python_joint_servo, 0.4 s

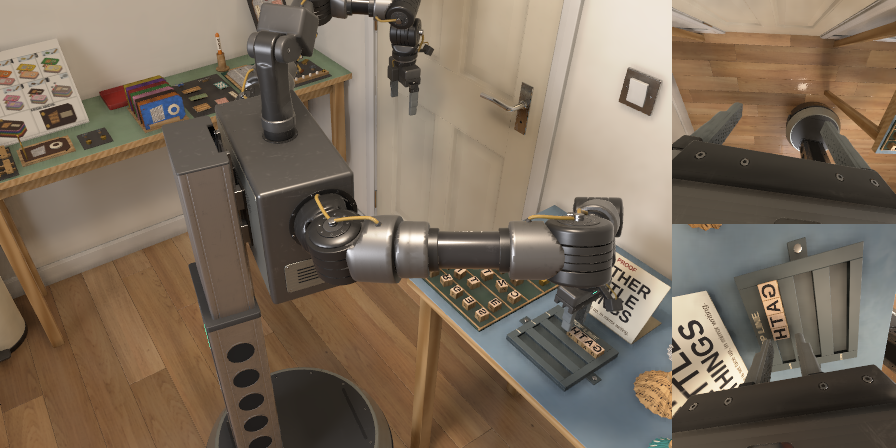R joints 101 36 -120 87 -66 10 40, 571 -334 53, 0 0 -100, -98 -19 0, 31. L joints 124 48 -121 93 -84 21 130, 524 426 225, 0 0 -100, 0 -100 0, 110. Torso joints 681. Base. Camera -189 -1001 1070, 25 73 -63, 93 -36 -4
right.servo_j([1.756, 0.629, -2.102, 1.518, -1.155, 0.168, 0.697])
right.gripper.move(0.031)
left.servo_j([2.159, 0.841, -2.120, 1.630, -1.460, 0.373, 2.274])
left.gripper.move(0.110)
torso.move(0.681)
base.move(0.000, 0.000, 0.000)

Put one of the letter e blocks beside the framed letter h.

right.servo_j([1.788, 0.610, -2.060, 1.822, -1.177, 0.085, 1.000])
left.servo_j([2.161, 0.840, -2.120, 1.628, -1.462, 0.375, 2.273])
torso.move(0.679)
